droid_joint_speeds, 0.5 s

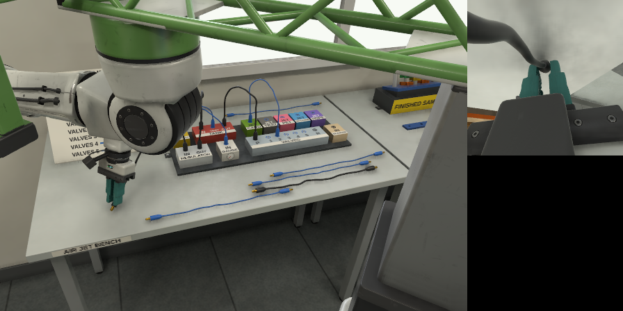R joints -10 87 127 98 -81 -72 -2, 660 -159 34, 0 31 -95, -100 1 0, 15. Torso joints 488. Base. Camera -5 390 755, 37 -73 -57, -88 -47 2

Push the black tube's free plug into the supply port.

[0.02, 0.05, -0.35, -0.01, -0.13, 0.17, 0.19, 1.00, 0.005, 0.000, 0.000, 0.000]
